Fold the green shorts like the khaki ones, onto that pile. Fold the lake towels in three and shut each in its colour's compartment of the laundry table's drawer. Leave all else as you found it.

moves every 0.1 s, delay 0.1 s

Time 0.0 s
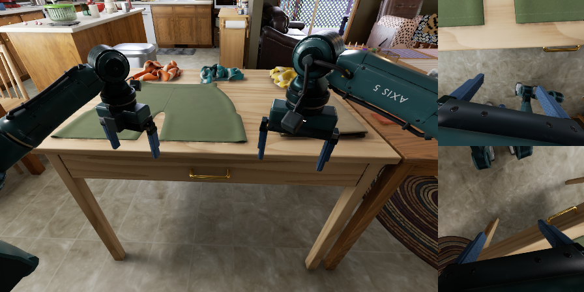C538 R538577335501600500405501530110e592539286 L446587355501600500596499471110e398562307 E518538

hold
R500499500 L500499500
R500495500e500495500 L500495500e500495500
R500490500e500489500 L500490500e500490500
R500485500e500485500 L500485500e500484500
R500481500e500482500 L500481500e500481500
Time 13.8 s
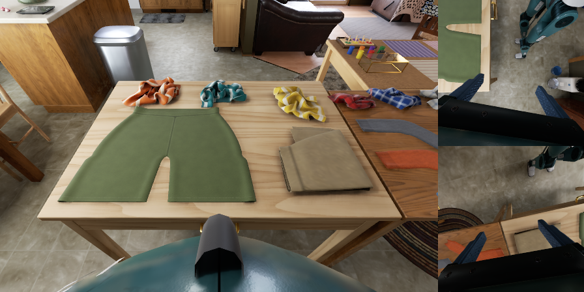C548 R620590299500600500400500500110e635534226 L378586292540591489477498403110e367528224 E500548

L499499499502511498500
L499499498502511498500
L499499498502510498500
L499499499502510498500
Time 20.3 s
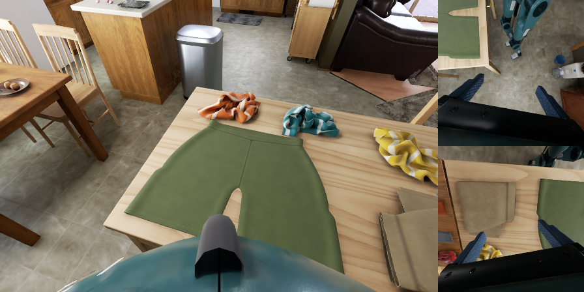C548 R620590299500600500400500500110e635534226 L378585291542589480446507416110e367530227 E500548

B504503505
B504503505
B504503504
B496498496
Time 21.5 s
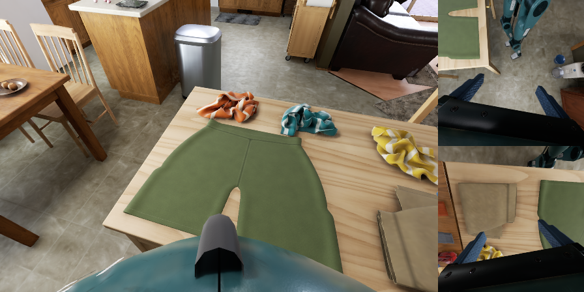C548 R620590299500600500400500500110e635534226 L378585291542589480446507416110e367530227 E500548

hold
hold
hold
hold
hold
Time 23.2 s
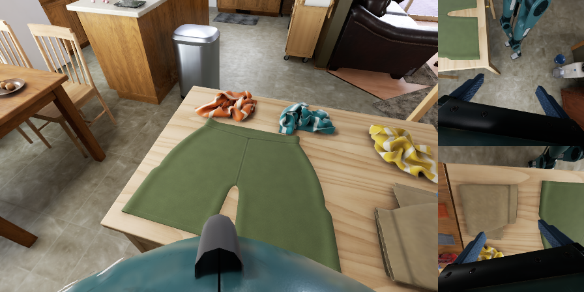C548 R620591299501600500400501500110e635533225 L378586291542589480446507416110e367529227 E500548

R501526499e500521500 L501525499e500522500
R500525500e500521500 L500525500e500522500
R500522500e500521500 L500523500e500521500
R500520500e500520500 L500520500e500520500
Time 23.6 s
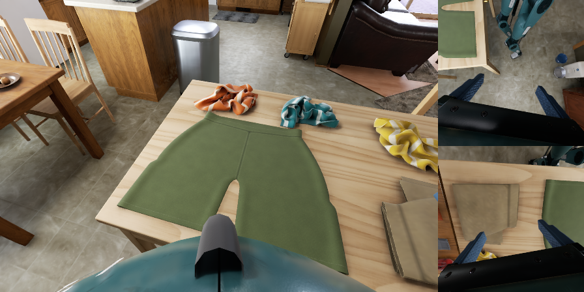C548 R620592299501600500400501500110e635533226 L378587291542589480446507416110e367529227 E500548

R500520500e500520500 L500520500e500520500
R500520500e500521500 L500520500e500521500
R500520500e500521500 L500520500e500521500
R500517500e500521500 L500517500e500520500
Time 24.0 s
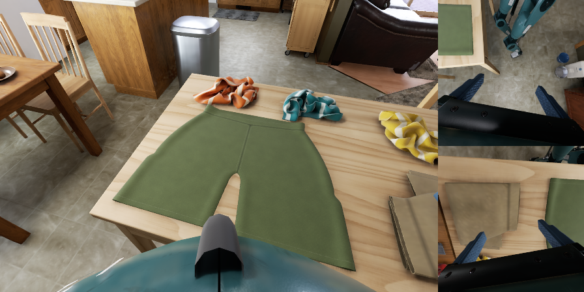C548 R620592299500600500400500500110e635533226 L378587291542589480446507416110e367529227 E500548

R500510500e500516500 L500510500e500516500
hold
hold
hold
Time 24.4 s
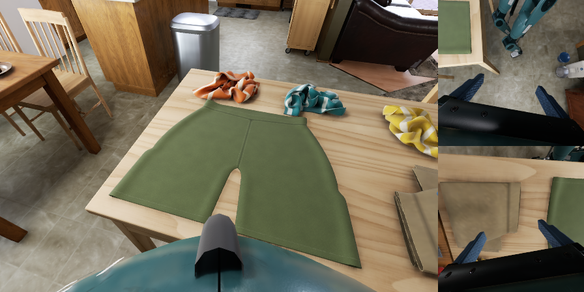C548 R620590299500600500400500500110e635535226 L378585291542589480446507416110e367530227 E500548

hold
hold
B498502500
B494509500
B490516499
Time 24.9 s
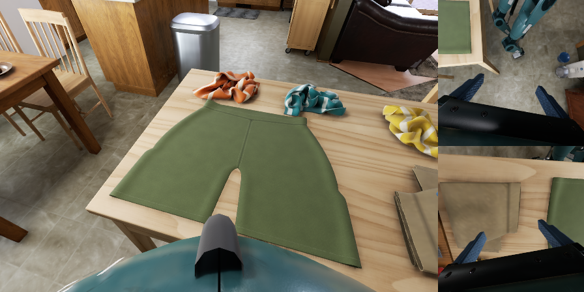C548 R620591299500600500400500500110e635534226 L378585291541589480446507416110e367530227 E500548

B488520499
B490518500
B494511500
B499506503
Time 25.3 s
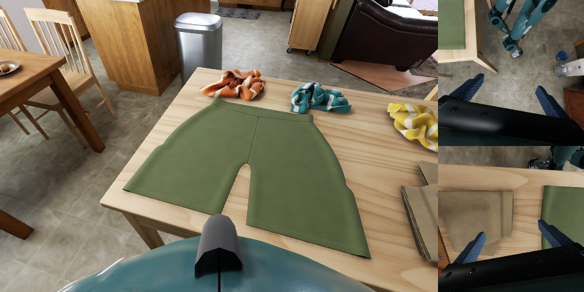C548 R620590299501600500400501500110e636534226 L378585291542589480446507416110e368530228 E500548

B504508512
B507516524
B509524534
B510529540
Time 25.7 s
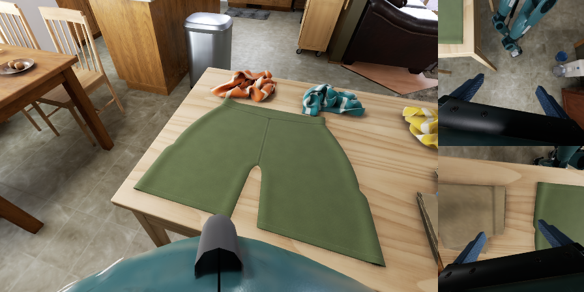C548 R620591299500600500400500500110e636534223 L378585291541589480446507416110e368530228 E500548

B511531542
B511530540
B509525534
B506518525
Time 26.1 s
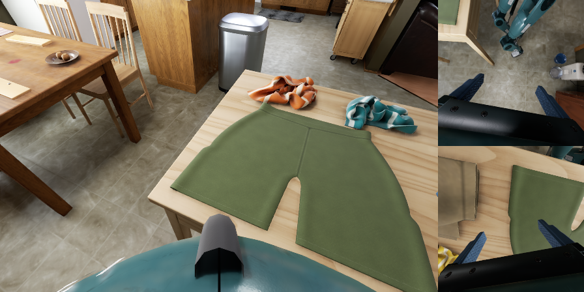C548 R620591299501600500400501500110e636534223 L378585291542589480446507416110e368530228 E500548

B503510514
hold
hold
hold
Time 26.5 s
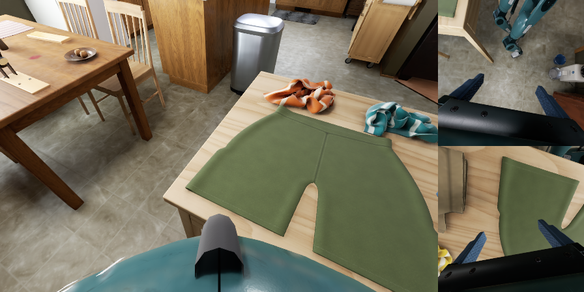C548 R620591299501600500400501500110e635534226 L378585291542589480446507416110e367530227 E500548

hold
hold
hold
R500505500e500505500 L500505500e500505500
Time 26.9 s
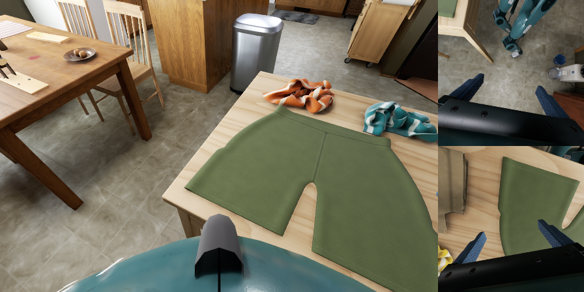C548 R620591299500600500400500500110e635534226 L378585291542589480446507416110e367530227 E500548

R500513500e500513500 L500513500e500513500
R500521500e500519500 L500521500e500519500
R500525500e500521500 L500525500e500521500
R500524500e500521500 L500524500e500521500
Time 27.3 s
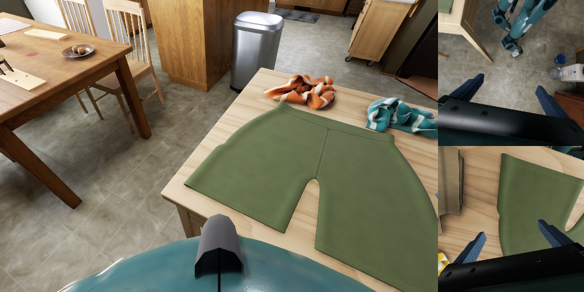C548 R620592299500600500400500500110e635533226 L378586291542589480446507416110e367529227 E500548

R500521500e500521500 L500521500e500521500
R500516500e500521500 L500516500e500520499
R500508500e500514500 L500508500e500514499
hold
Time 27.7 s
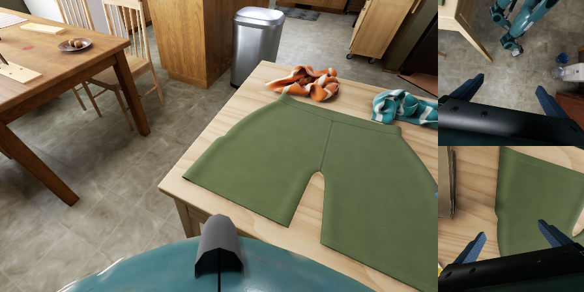C548 R620591299501600500400501500110e635534226 L378586291542589480446507416110e367530227 E500548

hold
hold
hold
R499500503500502500460 L502500501500499500460
R497499506501505500460 L504500503500498501460
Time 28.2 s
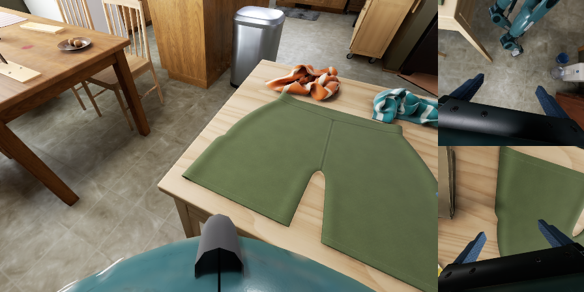C548 R620591299500600500400500500110e635535226 L378585291542589480446507416110e367531227 E500548

R496498509501508501460 L506500505500497502460
R495497512501510501461 L508499506499497502460
R493496516502512501500 L510499507499496502500
R491496518502514501500 L511500508499495503500
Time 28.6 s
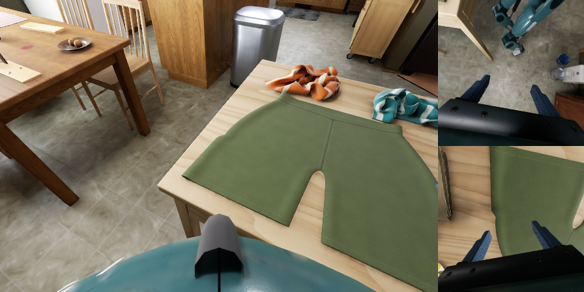C548 R618590303500600501401499511081e635535229 L380585293540590481449505414082e367531228 E500548

R491497518502514501500 L511499508500494503500
R492497518502514501500 L511499508500494503500
R492497517503515501500 L512499508499495502500
R492497517503515501500 L512500508499495502500
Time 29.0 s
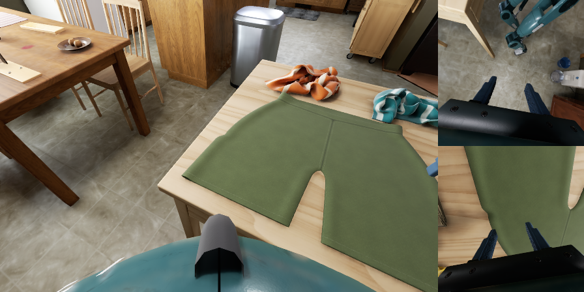C548 R615588311499600504405497531060e636537236 L385585296538591484456502410060e366532229 E500548

R492497518502514501500 L512500508499494503500
R492497518502514501500 L513499508499494503500
R492497518502514501500 L513499508499495503500
R492497517502515501500 L513499508500495503500
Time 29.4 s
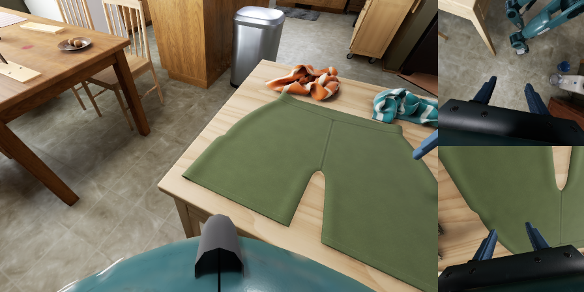C548 R611587318499600508414495551060e635538243 L390585299535592485463499407060e366533232 E500548

R492498517503515501500 L513500508500495503500
R492498517503514501500 L513500507499495502500
R492498517502514501500 L513500506499494502500
R491498516502514501500 L513500507499494503500
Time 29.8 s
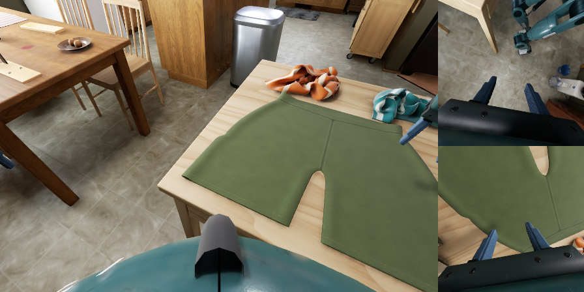C548 R608586326499599512427491568060e635539249 L396584303533594487471497404060e366535236 E500548

R491498516502514501500 L513500507499495503500
R492498517503515501500 L513500507499495503500
R492499517503515501500 L513500506500495503500
R492499516502514501500 L514500506500495502500
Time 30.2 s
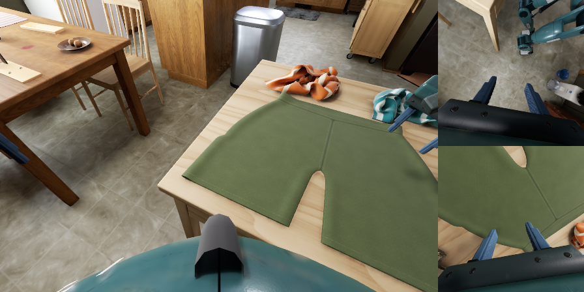C548 R603585334501599515447488584060e633541258 L402584306529595488480494402060e366538241 E500548

R492499516502514501500 L514500507499494502500
R491499516502514501500 L514500507499494503500
R491499516503514501500 L513500507499495503500
R492499516503515501500 L513500507499495503500
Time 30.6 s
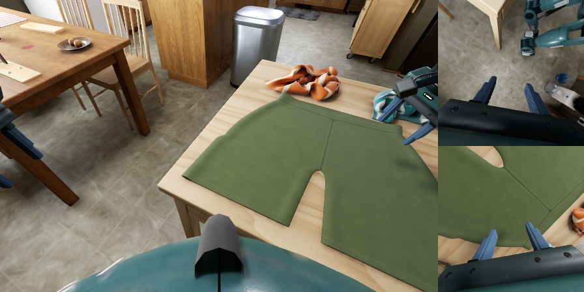C548 R600585340503598517463485592060e631542263 L407584309526596490488493401060e366541244 E500548

R492499516502515501500 L514500506499495503500
R492499515502514501500 L514500506500495503500
R492499515502514501500 L514500506500494502500
R491499515502515501500 L514500506499494502500
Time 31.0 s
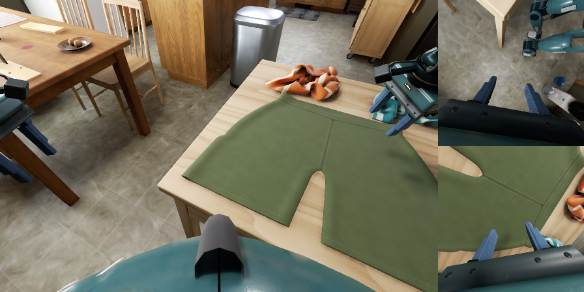C548 R596584346505598520484481597060e628543270 L413584311523597490495491401060e367544250 E500548

R491500515502515501500 L514500506499495503500
R492500514503514501500e493498513 L514500506499495503500
R492500514503514500500 L515500506499495503500
R491499515502514501500 L515500506499495503500
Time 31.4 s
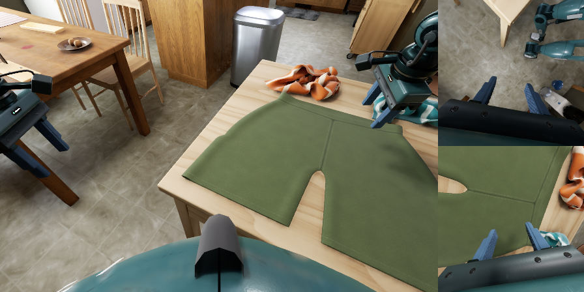C548 R593584353508597521506478597060e624543276 L419584314520598491504490401060e369547257 E500548

R491500515502514501500 L515500506500495503500
R492499514503514501500 L515501506500494502500
R491500514504514503500 L514501506500493502500
R491500514505513504500 L514500506500493502500
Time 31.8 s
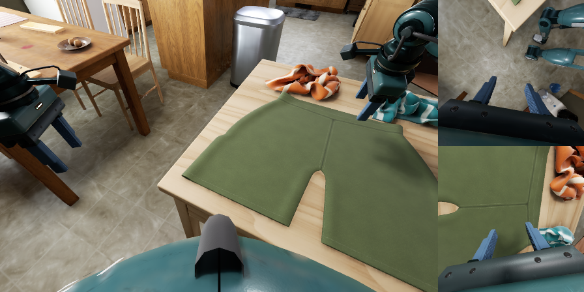C548 R589584359512597522527475593060e620543283 L426584317516598492513490401060e372549264 E500548

R492501514506512505500 L515500505500493501500
R492501513506512505500 L516500504500493501500
R492501513506513505500 L516501505500493501500
R491501514506513505500 L516501505500493502500
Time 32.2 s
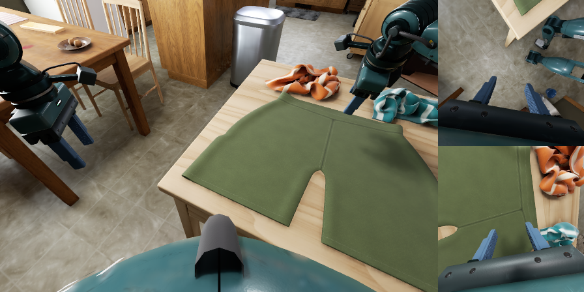C548 R585584365510596528546471584060e618545286 L432584319515599493523490403060e375551270 E500548

R491501514506512504500 L515502505500493502500
R492501514506512504500 L515502505500493501500
R492502514506513505500 L515502505500493501500
R492502514506513505500 L516502505500493501500
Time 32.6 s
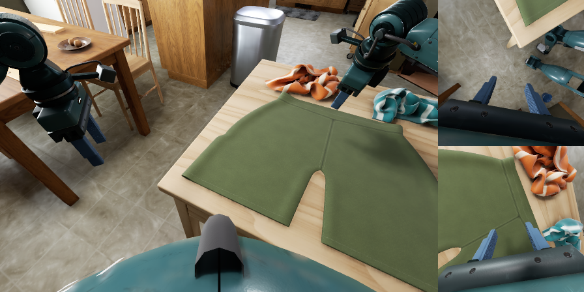C548 R581584371509593534563468571060e615546289 L439585321513599495534490406060e379553276 E500548

R491502513506512505500 L517502505500492501500
R491502513506512505500 L517502505500492501500
R491502513506513504500 L517502504500493502500e510499513
R491502513506513504500 L517503504501493502500e510495513
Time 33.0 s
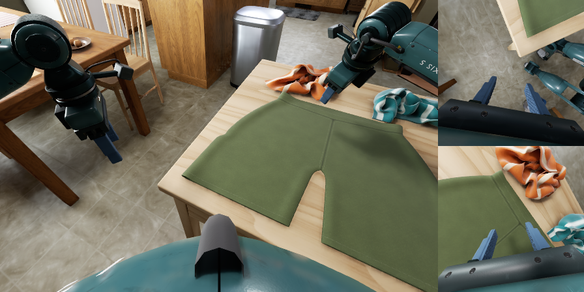C548 R578585377509591541578468554060e612548291 L446586324512599496545491411060e384554282 E500548

R491503512506512505500 L517503504501493501500e509493512
R492503512506512505500 L517503504500493501500e510496512
R492503513506513505500 L517503504500493501500
R491503513506513505500 L517503503500493501500
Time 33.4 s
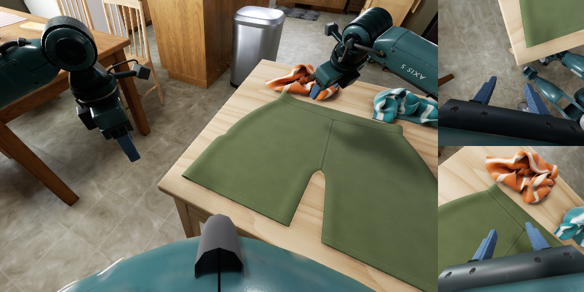C548 R574586382511588546588470536060e608550294 L453587325509600497554493416060e388553288 E500548

R491503512506513505500 L517503504500493501500
R491503512506512504500 L517504504500493502500
R491504513506512504500 L518504503500492502500
R492504513505513505500 L518503503500492501500e512496511
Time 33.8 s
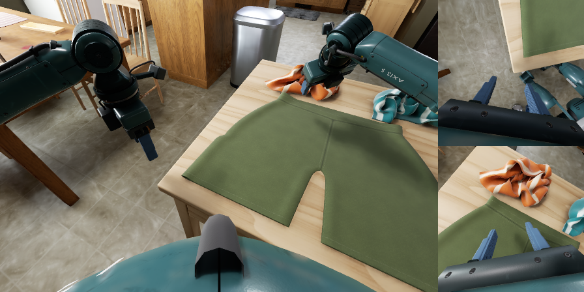C548 R570588388514585551595474515060e604552298 L461589327507600498563494422060e394554293 E500548

R491504512505513505500 L517504503500493501500e511490511
R491504511506512505500 L517504504501493501500e513492511
R491504511506512504500 L518504503501493501500
R491503512506513504500 L519504503500493501500
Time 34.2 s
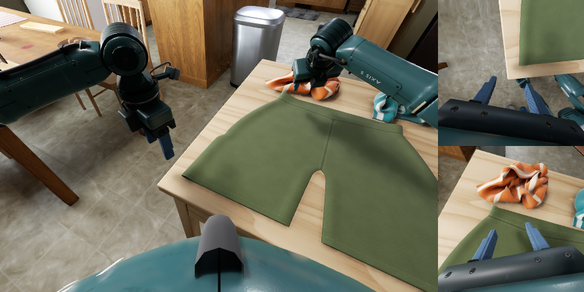C548 R566589393518582555598481495060e598554301 L468590329505600499571496430060e399551298 E500548

R491504512506513505500 L518505503500493502500
R491505512506513505500 L518505503500493502500
R491505511506512505500 L519504503500493501500
R491504511506512504500 L518504503500493501500
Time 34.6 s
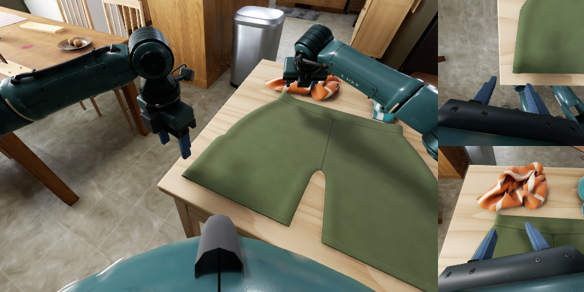C548 R562591398524578558596489475060e591556304 L476592330503600500579498438060e407552303 E500548

R493504510505511504500 L517504502500493501500
R493504508505510504500 L515503502500494501500
R495503506504508503500 L511503501500496501500
R496502505502505501500 L507502501501497500500
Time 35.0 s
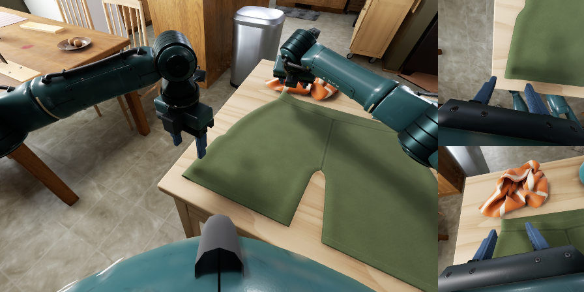C548 R559593403529575559591498458060e584557307 L484594331501600500584499446060e414553306 E500548

R498500503501502500500 L504501500
L502500500500500500500
hold
hold
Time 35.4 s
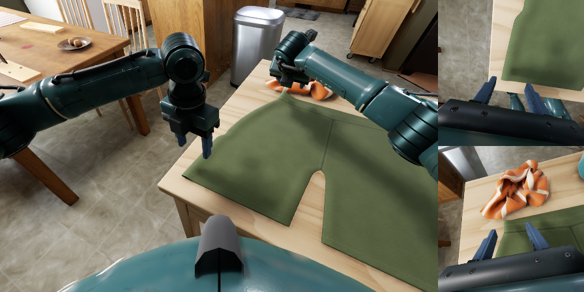C548 R558593404531574559589500454060e581557308 L486594331501600500586499449060e416553307 E500548

R500504500 L500504500
R500509501 L500508500
R500515503500500501500 L500514499
R500518504e497501501 L501519499
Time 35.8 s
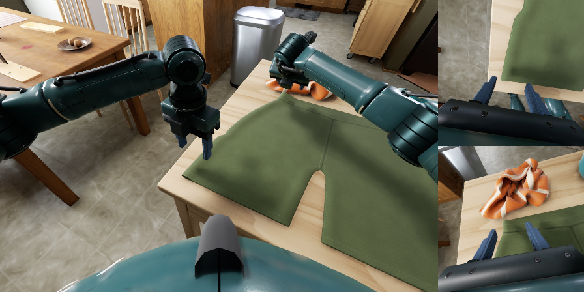C548 R558595404531574559589500454060e581558308 L486596331501600500586499448060e416554307 E500548

R501522504e497499501 L502523499
R503524505 L502524500
R502523504 L502523500
R501520504 L501521500
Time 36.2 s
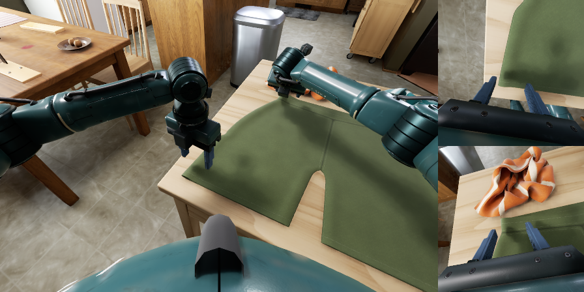C548 R559604406530575559589501454060e579559308 L486605331501600500586499448060e416558305 E500548

R501515503 L501516500
R501511502 L501511500
L501506500
hold
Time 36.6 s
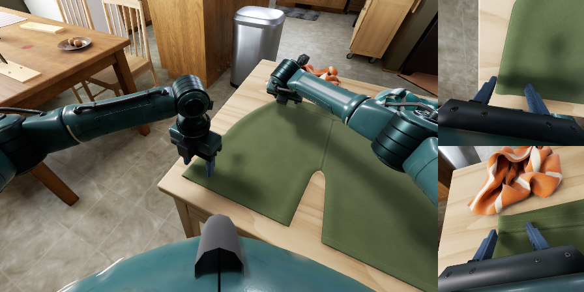C548 R559611407530575559589501454060e576562308 L487612331501600500586499448060e417562305 E500548

R500500499
hold
hold
hold
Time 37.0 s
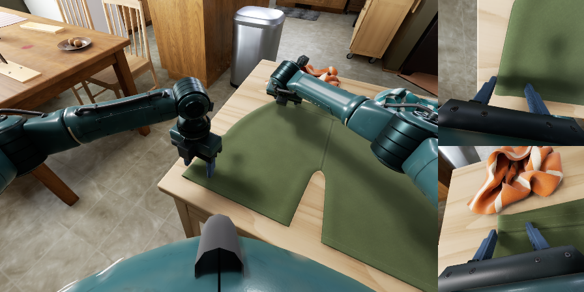C548 R559612407530575560589501454060e577562308 L487613331501600500586499448060e417562304 E500548

R500501501 L499501500
R501502502 L500502500
R501502502 L500504500
R501502502 L500504500
R501503502 L500503500
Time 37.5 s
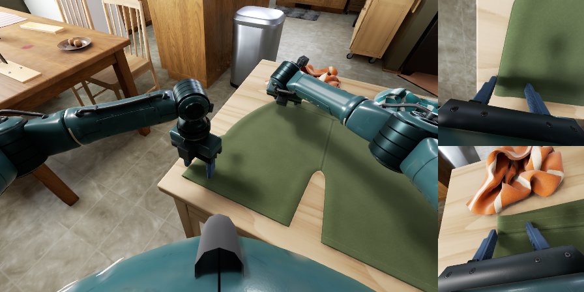C548 R559612408530575559589501454060e576562308 L487614331501600500586499448060e417562304 E500548

R501503502 L500503500
R501502502 L500503500
R501502502 L500504500
R501502502 L500504500
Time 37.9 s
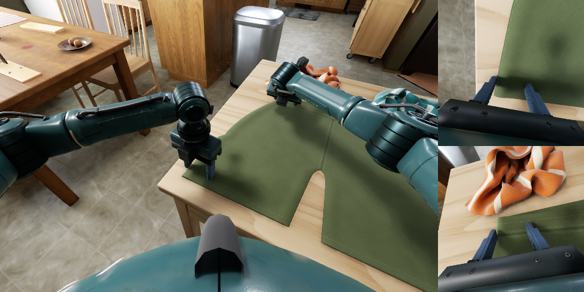C548 R560613409530575559589501454060e575562308 L487615331501600500586499448060e417563304 E500548

R501503502 L500504500
hold
hold
hold
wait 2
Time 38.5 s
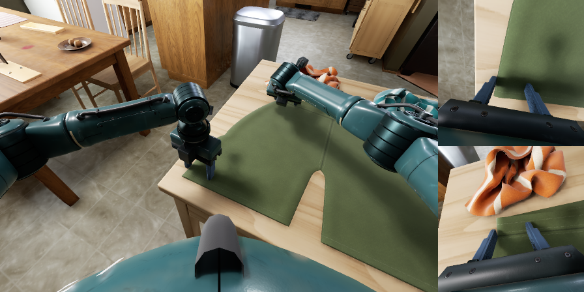C548 R560614409530575559589501454060e574562309 L487616331501600500586499448060e417563304 E500548

R501503501500500500490 L501504500500500501490
R503503501500500500490 L502504499500500501490
R504503500500500501490 L502503499500499501490
R503503500500500501493 L501503499
R504504500500500500490 L502504499500500501490
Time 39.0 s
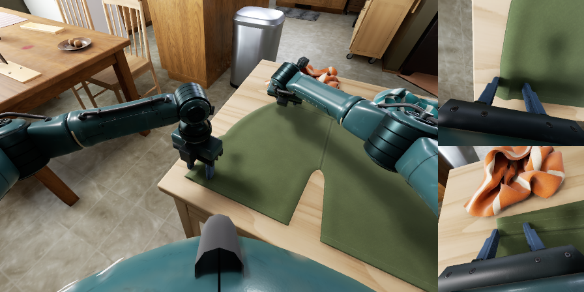C548 R561614409530575559589501454051e574562309 L488616331501600500586499449048e417564304 E500548

R503504499 L502504499
R503504499500500501490 L501504499500500501494
R504504499500500501490 L502504498
R504504499500500500493 L502503498500500501492
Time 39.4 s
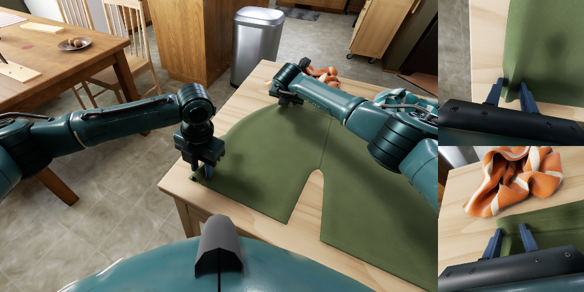C548 R562614409530574560589501454032e576562308 L489616330501600500586499449032e418564305 E500548

R504505499 L503504498
R504505499499500500493 L502504499500500500494
R505505499 L502504498
R504505499500500501493 L502504498500500501492
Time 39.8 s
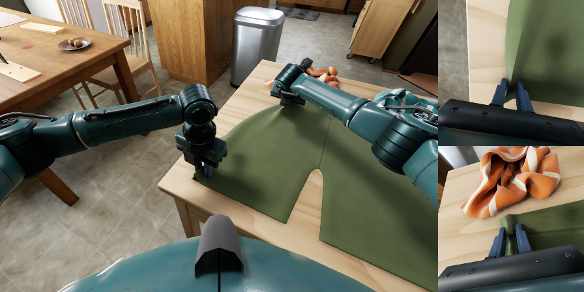C548 R563614408530574560589501454019e577563308 L490616330501600500586499449019e419564305 E500548

R505505499 L503504497
R504505499499500500495 L502504498499500501497
R505505498 L502504498
R505505499 L502504498499500500495
